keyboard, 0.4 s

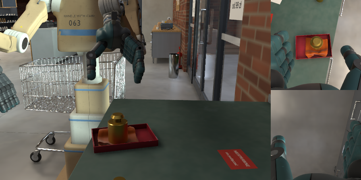R -578 324 962, 0 100 0, 100 0 -9, 156, tips 0 -96 181, 43 93 184, 14 93 184, -14 93 184, -43 93 184. L -65 180 834, 9 79 -61, -99 -1 -16, 129, tips 0 79 181, 43 -76 184, 14 -76 184, -14 -76 184, -43 -76 184. Camera 401, 0 28 96, 100 1 0

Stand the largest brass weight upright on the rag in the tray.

esc
